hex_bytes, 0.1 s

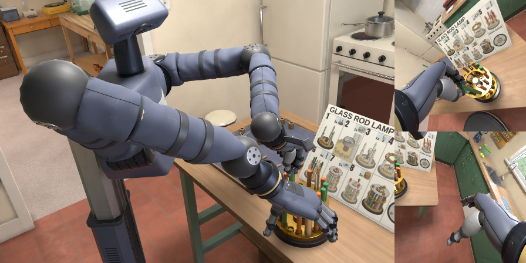R 142 552 540, 0 100 0, 100 0 -3, 96, tips 15 -12 123, 21 106 124, 4 106 125, -13 107 122, -28 104 102. L 199 630 843, 0 100 5, -67 4 -74, 5, tips 14 -34 124, 23 -54 125, 6 -54 126, -10 -43 56, -22 -42 51. Base. Camera 892, -5 49 87, 99 11 0

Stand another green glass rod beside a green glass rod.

800800800800800800000800800800800800800800800800800800800800800800803803814800800800FFF800800800800800800800800800800800800800800800800800800
